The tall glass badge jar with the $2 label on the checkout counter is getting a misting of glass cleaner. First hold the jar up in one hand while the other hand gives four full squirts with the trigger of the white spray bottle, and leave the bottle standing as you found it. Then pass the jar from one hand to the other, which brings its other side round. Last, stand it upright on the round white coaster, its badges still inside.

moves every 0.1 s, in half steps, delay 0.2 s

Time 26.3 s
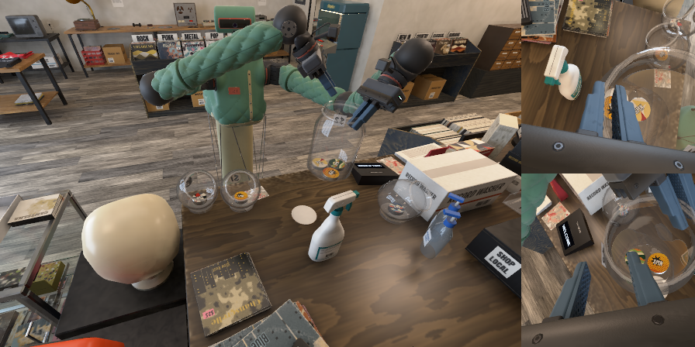C539 R556564425566575494485506401036e410574465 L564578396440575473465506594010e603608515

hold
R497496503500500500494
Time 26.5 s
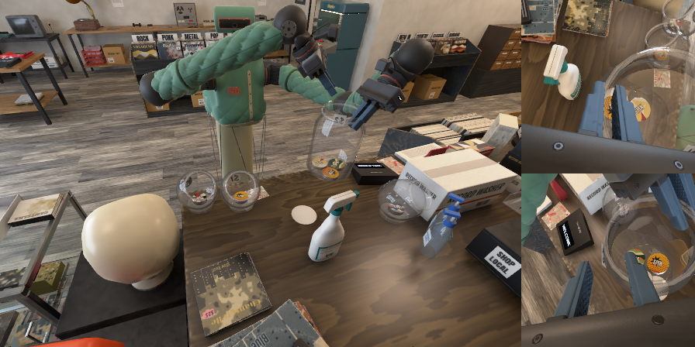C539 R556564425566575494485506401042e410574465 L564578396440575473465506594010e603608515

hold
R496496501
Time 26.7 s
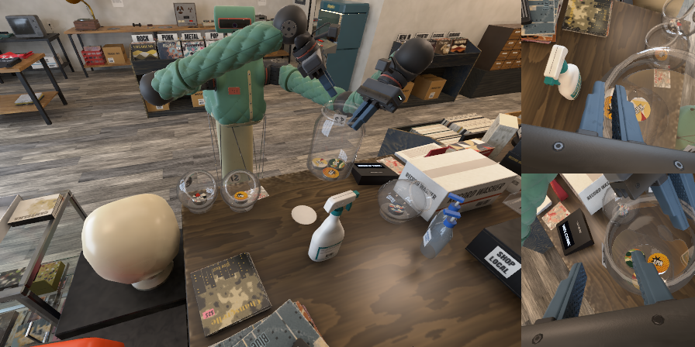C539 R556564425566575494485506401044e410574465 L564578396440575473465506594010e603608515

hold
R501502502
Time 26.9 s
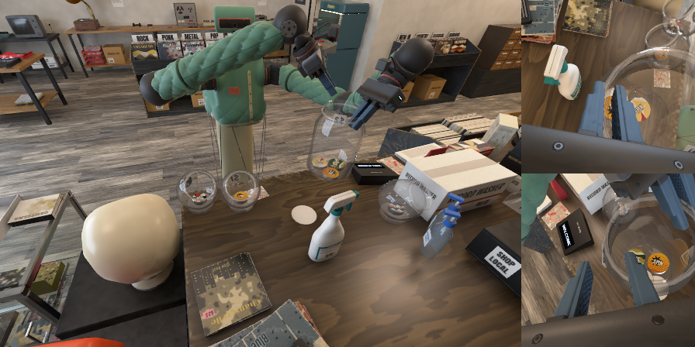C539 R556564425566575494485506401036e410574465 L564578396440575473465506594010e603608515

R511514502
R523528500
R531538497
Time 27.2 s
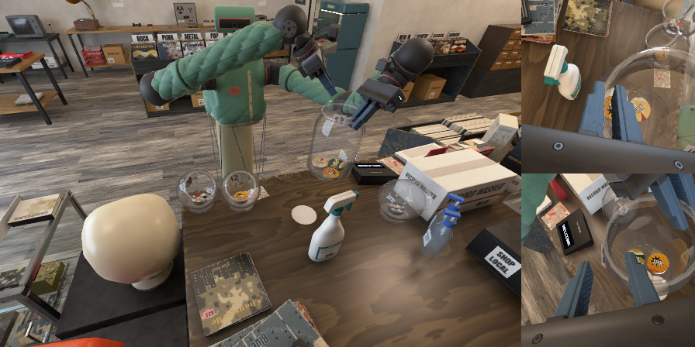C539 R557564425566575494485506401036e411575465 L564578396440575473465506594010e603608515

R533542496
R533540496
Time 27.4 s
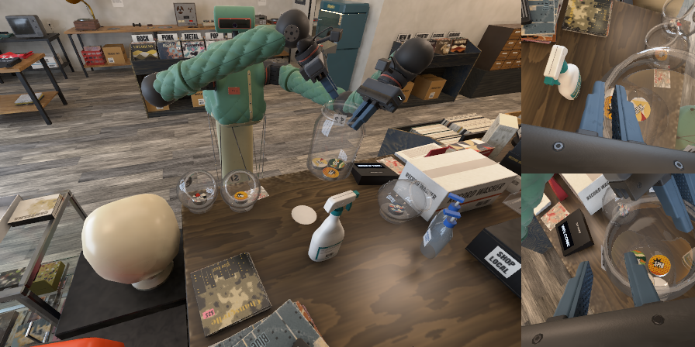C539 R560568425566575494485506401036e413576464 L564578396440575473465506594010e603608515

R527534498
R520524501
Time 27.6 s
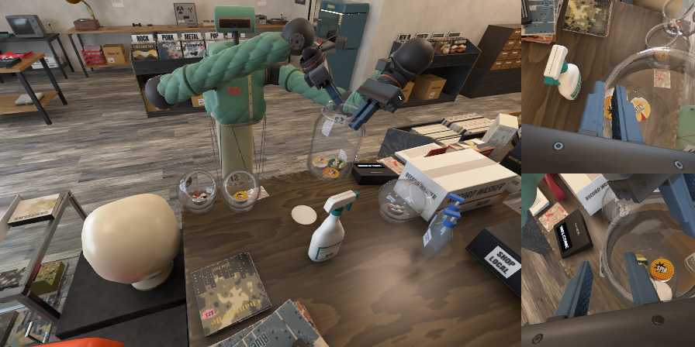C539 R564573424566575494485506401036e416579464 L564578396440575473465506594010e603608515

R509514501
R501502502
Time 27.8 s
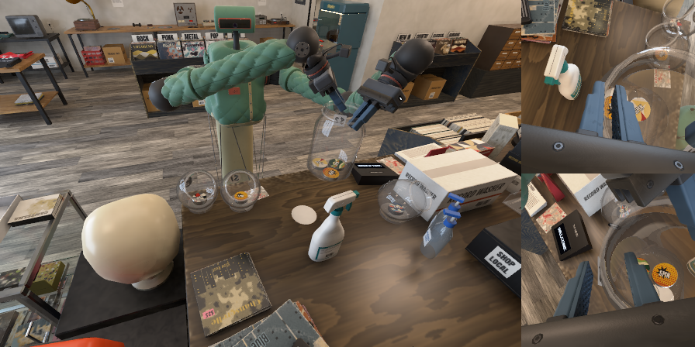C539 R567577423565575494485506401036e418580464 L564578396440575473465506594010e603608515

hold
R496496501500500500464
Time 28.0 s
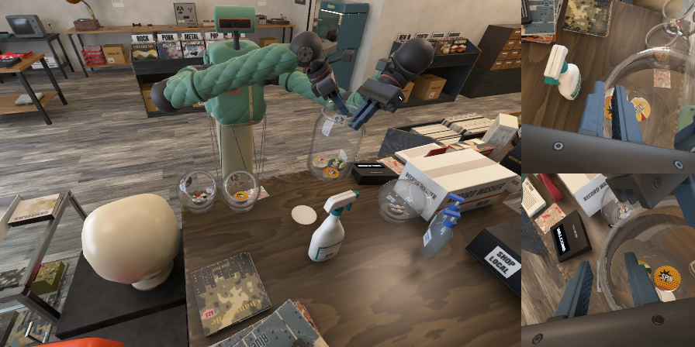C539 R568578423566575494485506401036e418580464 L564578396440575473465506594010e603608515

hold
hold
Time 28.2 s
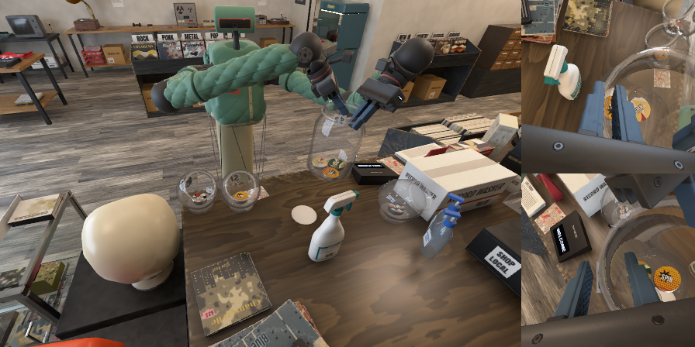C539 R568578423566575494485506401036e418580464 L564578396440575473465506594010e603608515

R497496503
hold
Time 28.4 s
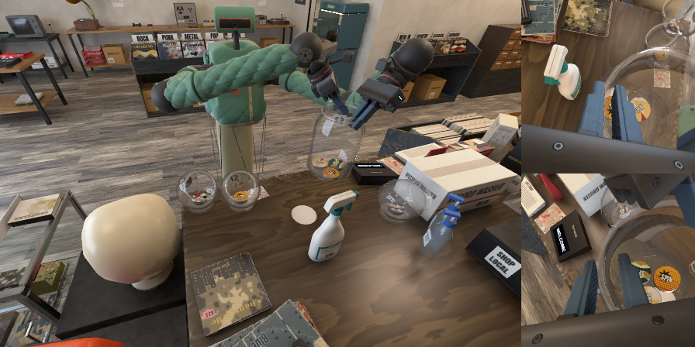C539 R568578423565575494485506401012e419580464 L564578396440575473465506593010e603608515

hold
hold
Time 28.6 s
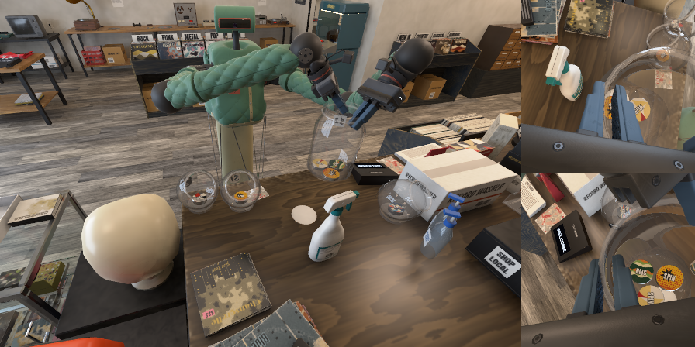C539 R568578423565575495484507402011e419581464 L564578396440575472465507593010e603609516

hold
L495498504502500499524
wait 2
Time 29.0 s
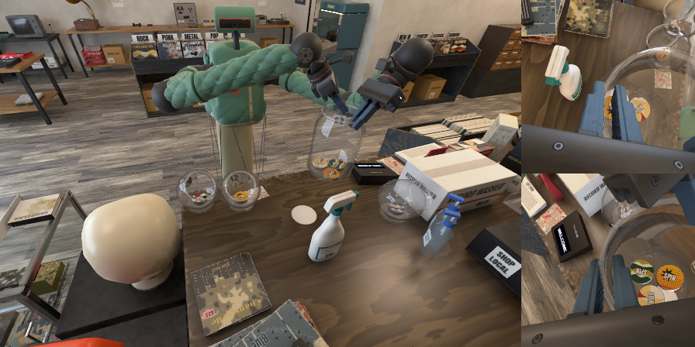C539 R568578423565575495484507402011e419581464 L564578396440575472465507593010e603609516

hold
hold
